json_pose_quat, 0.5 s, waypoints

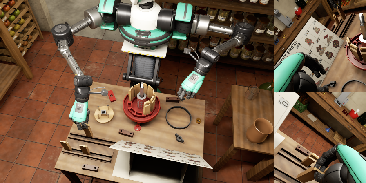R 639 -164 199, 1 0 -100, 100 -1 1, 3, tips 15 38 124, 23 56 125, 6 56 125, -10 41 57, -21 40 52. L 423 270 276, 1 0 -100, -85 52 -1, 25, tips 15 -27 125, 24 -67 126, 6 -67 126, -10 -40 66, -22 -39 60. Base. Camera 1075 179 1146, -58 -12 -81, -21 98 0
{"right": {"position": [0.639, -0.164, 0.199], "rotation": [0.004, 0.712, 0.702, 0.001], "gripper": 0.003, "thumb": [0.015, 0.038, 0.124], "index": [0.023, 0.056, 0.125], "middle": [0.006, 0.056, 0.125], "ring": [-0.010, 0.041, 0.057], "little": [-0.021, 0.040, 0.052]}, "left": {"position": [0.423, 0.270, 0.276], "rotation": [0.003, -0.489, 0.872, -0.002], "gripper": 0.025, "thumb": [0.015, -0.027, 0.125], "index": [0.024, -0.067, 0.126], "middle": [0.006, -0.067, 0.126], "ring": [-0.010, -0.040, 0.066], "little": [-0.022, -0.039, 0.060]}, "base": [0.000, 0.000, 0.000]}

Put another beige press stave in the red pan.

{"right": {"position": [0.552, -0.050, 0.225], "rotation": [-0.002, 0.709, 0.705, -0.001], "gripper": 0.000, "thumb": [0.016, 0.052, 0.119], "index": [0.022, 0.049, 0.123], "middle": [0.006, 0.049, 0.122], "ring": [-0.010, 0.043, 0.056]}, "left": {"position": [0.424, 0.271, 0.275], "gripper": 0.026, "index": [0.024, -0.066, 0.126], "little": [-0.021, -0.039, 0.060]}}
